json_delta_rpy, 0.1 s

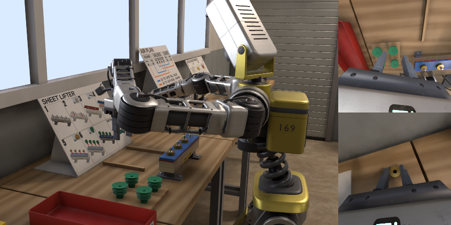R 696 -443 24, 69 -13 -71, -17 -99 1, 29. L 430 149 180, 0 0 -100, -41 -91 0, 43. Base. Camera -4 1193 526, 25 -94 -24, -96 -27 2

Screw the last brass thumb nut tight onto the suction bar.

{"right": {"position": {"x": -17.8, "y": 11.2, "z": 9.5}, "rotation": {"roll": -0.1, "pitch": 0.0, "yaw": 5.9}, "grip": 0.15}}
